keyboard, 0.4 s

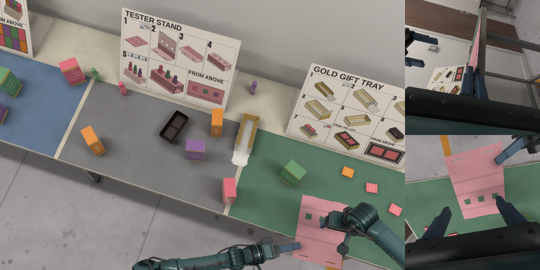R 415 1312 183, 0 100 0, -97 0 24, 87. L 310 1443 144, 98 0 20, 0 100 0, 1. Base. Camera 1445, 0 94 35, 100 0 0

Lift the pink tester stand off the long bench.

R> d17 r18 s4 e17 j7 x43 L> d1 r10 w1 i2 l1 x1
